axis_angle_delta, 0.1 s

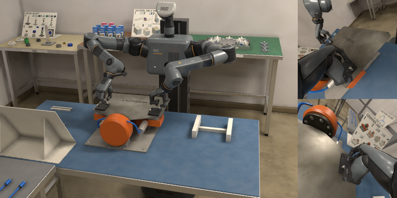R 531 -262 139, -1 -1 -100, 95 -31 -1, 9, tips 18 28 108, 25 63 109, 6 44 75, -13 40 67. L 528 50 138, 1 0 -100, 25 97 0, 9, tips 18 -28 108, 25 -64 109, 6 -43 75, -13 -41 66. Base. Camera 2228 515 990, -87 -27 -41, -28 96 -3

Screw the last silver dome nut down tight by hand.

right position: 0.9 -0.4 0.2; rotation: 0.00 0.01 1.00 2.1; gripper: 0.9; thumb: 0.0 0.0 0.0; index: 0.0 0.0 0.0; middle: 0.0 0.0 0.0; ring: 0.0 0.0 0.0
left position: 0.6 -0.5 0.2; rotation: 0.00 0.01 1.00 1.7; gripper: 0.9; thumb: 0.0 0.0 0.0; index: 0.0 0.0 0.0; middle: 0.0 0.0 0.0; ring: 0.0 0.0 0.0
base: 0.0 0.0 0.0
